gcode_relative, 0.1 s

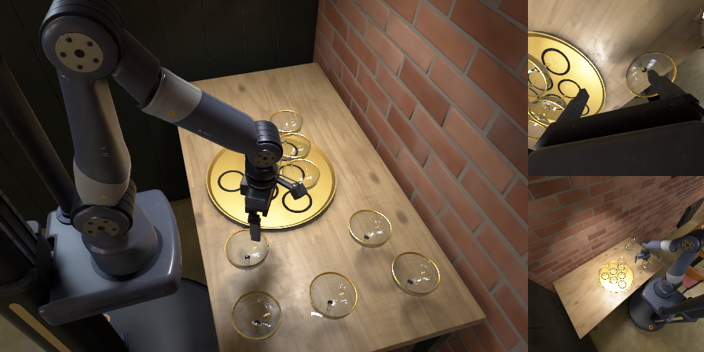R 378 -41 165, 0 1 -100, -50 -86 -1, 110. Base. Camera 235 -555 888, 18 64 -74, 96 -28 -1

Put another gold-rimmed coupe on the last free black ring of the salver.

G91 G1 X-12.6 Y-11.6 Z-2.6 A0.5 B0.3 C1.3 S109.8
